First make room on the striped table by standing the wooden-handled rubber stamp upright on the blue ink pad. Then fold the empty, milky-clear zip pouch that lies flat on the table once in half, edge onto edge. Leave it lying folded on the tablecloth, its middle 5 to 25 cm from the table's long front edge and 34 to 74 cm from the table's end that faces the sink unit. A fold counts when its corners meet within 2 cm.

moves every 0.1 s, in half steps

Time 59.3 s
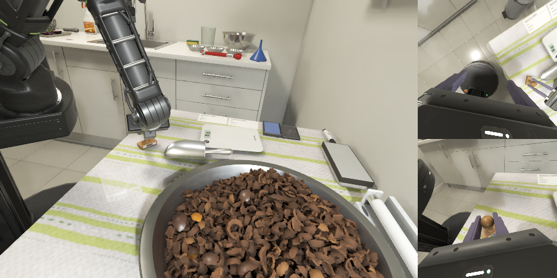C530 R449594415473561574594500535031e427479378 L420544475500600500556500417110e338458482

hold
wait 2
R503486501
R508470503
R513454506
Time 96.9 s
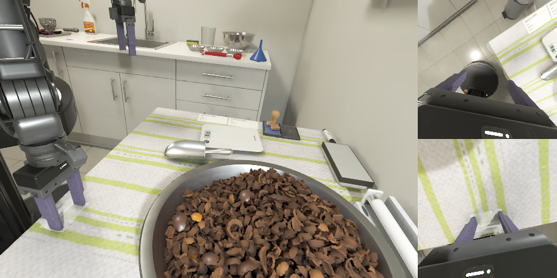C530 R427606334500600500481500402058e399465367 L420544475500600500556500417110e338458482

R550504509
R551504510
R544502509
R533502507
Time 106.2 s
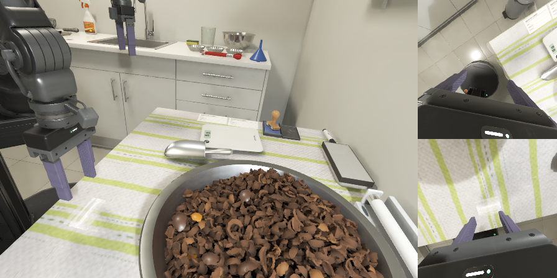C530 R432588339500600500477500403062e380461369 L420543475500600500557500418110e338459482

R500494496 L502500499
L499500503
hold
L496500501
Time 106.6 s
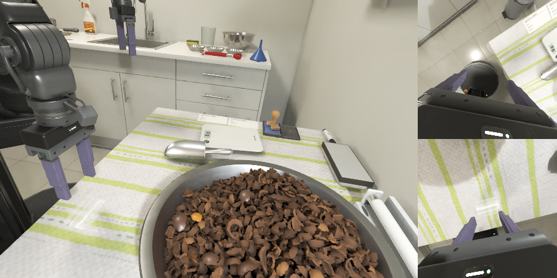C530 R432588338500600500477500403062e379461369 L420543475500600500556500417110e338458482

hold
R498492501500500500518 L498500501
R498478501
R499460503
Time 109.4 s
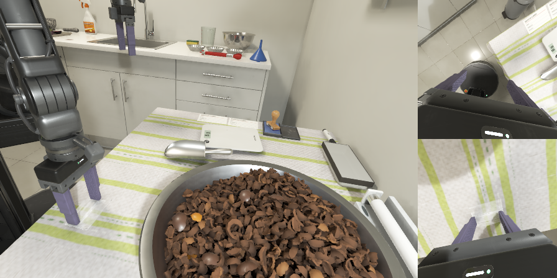C530 R433606337502600500479500402062e400465368 L420543475500600500556500417110e338458482

L502500499
R493508505
hold
R498508505501500502490
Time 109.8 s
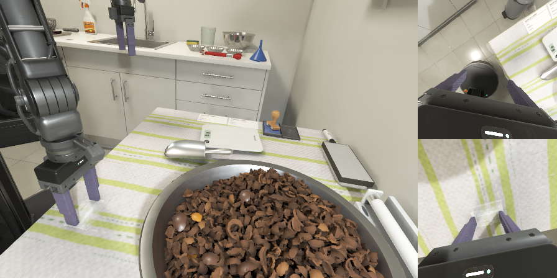C530 R432606338501600500479500402062e401466368 L420543475500600500557500418110e338458482

R498508505501500502490
R500508504501500502490
hold
L501498502
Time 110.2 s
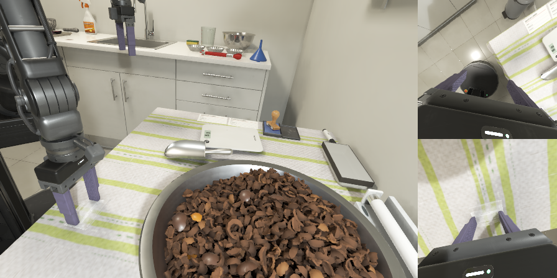C530 R432606338501600500479500402060e401466368 L420544475500600500557500418110e338458482

R500508504501500502490
R500508504501500502490
R500508504501500502490
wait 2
R500506504502500499500
R500506504501500497500
R498506505500500496500
R497506503500500494490
R497506503499500492500
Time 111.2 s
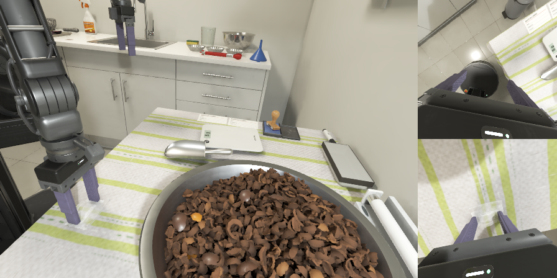C530 R432606338501600500480500402056e400466368 L420544475500600500556500417110e338458482

hold
R495506504499500492500
R495506504
R495506504499500492490
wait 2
R493506505499502492500
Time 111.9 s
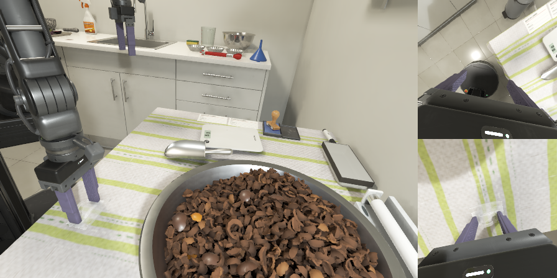C530 R433606338503600499480500402053e400465368 L420543475500600500556500417110e338458482

R493506505498502490500
R493506505498502488490
R493506505499502487500
hold
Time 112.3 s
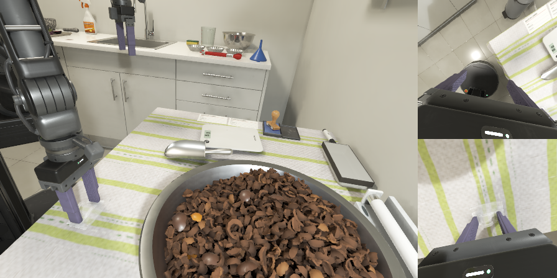C530 R433606338504600499480500402051e399465368 L420543475500600500556500417110e338458482

hold
R491506505498502490500
R491506504500502494490
R491506505500502496500
R490506506501502497500
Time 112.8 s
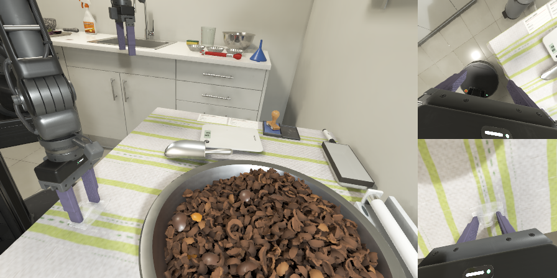C530 R433606338504600499481500402048e399465368 L420543475500600500556500417110e338458482

hold
R491506504501502497490
hold
hold
R489506504500502500521
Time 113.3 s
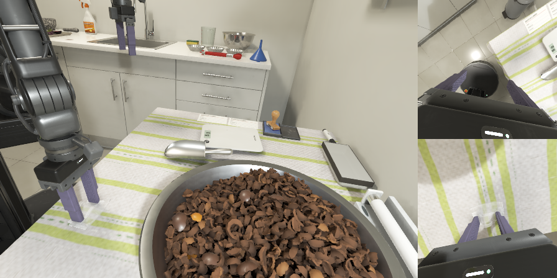C530 R433606338505600499481500402045e399465368 L420543475500600500557500417110e338458482

hold
hold
R491506504
hold
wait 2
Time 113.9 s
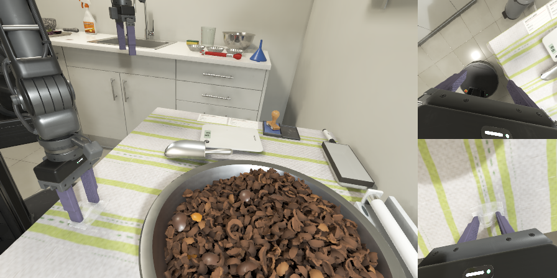C530 R433606338505600499481500402047e398465368 L420543475500600500557500418110e338458482

hold
hold
hold
hold
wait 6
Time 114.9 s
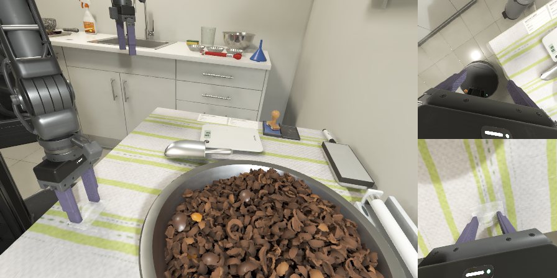C530 R433606338505600499481500402051e398465368 L420543475500600500557500418110e338458482

hold
hold
hold
hold
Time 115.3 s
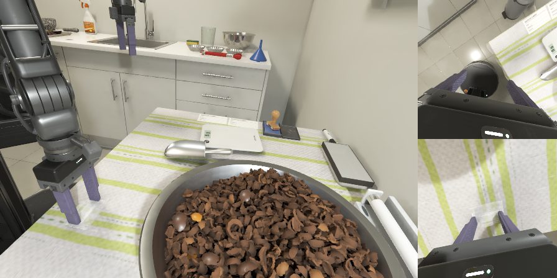C530 R432606338505600499480500402059e398465368 L420543475500600500556500417110e338458482

hold
hold
hold
hold
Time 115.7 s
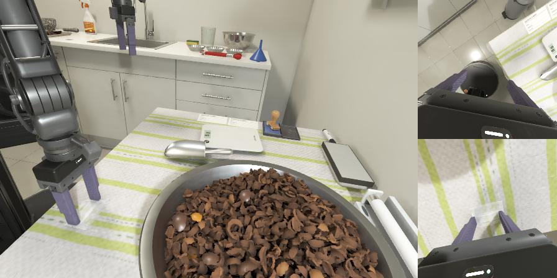C530 R432606338505600499480500402062e398465368 L420543475500600500556500417110e338458482

hold
hold
R495500504
R495488504
R498466505
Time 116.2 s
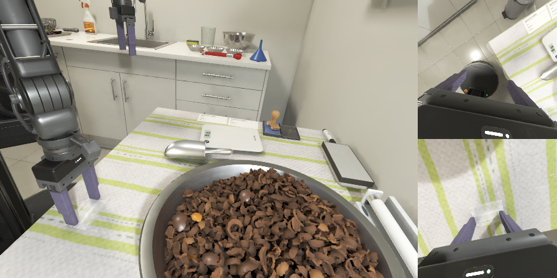C530 R432606338504600499480500402066e398465368 L420543475500600500556500417110e338458482

R500440504502502499500
R506412500502502499500
R518390491500502494500
R530372482497504486500
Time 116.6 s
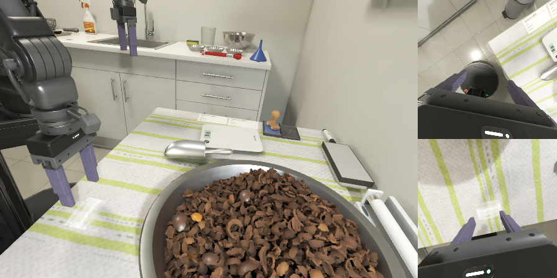C530 R432588337503600499480500402066e381461368 L421543475500600500556500417110e338458482

R487420499501502504500
R499448503
R501462502501500504500 L501500502
R498480501
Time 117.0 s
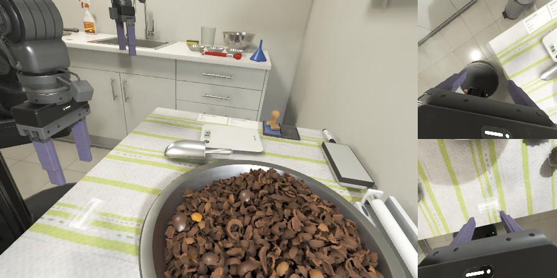C530 R432577338500600500480500402066e371460370 L420543475500600500557500418110e338458482

hold
L498500501
hold
L500500500
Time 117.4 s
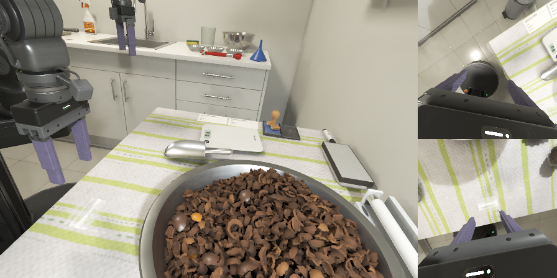C530 R432577338500600500480500402066e371460370 L420544475500600500557500418110e338458482

R498498501
hold
R500496500
hold
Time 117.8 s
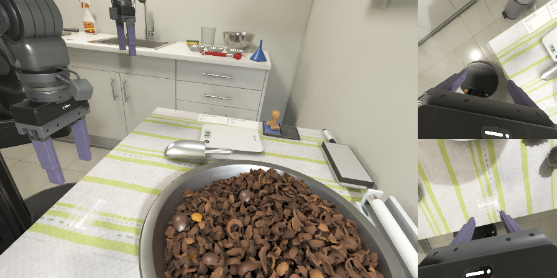C530 R432577338500600500480500402066e371460370 L420544475500600500556500417110e338458482

hold
hold
hold
hold
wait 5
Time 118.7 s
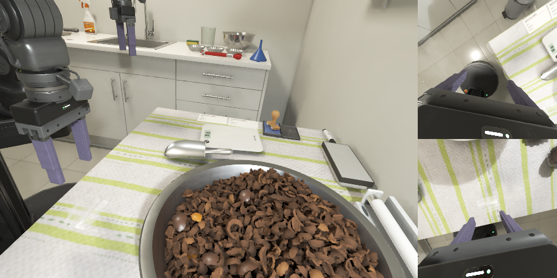C530 R432577338500600500480500402066e371460370 L420544475500600500556500417110e338458482

hold
hold
hold
hold
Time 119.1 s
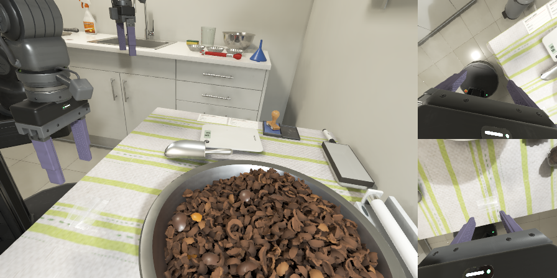C530 R432577338500600500480500402066e371460370 L420544475500600500556500417110e338458482

hold
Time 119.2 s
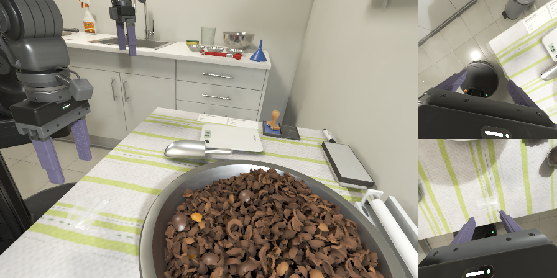C530 R432577338500600500480500402066e371460370 L420544475500600500556500417110e338458482

hold
hold
hold
hold
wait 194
done
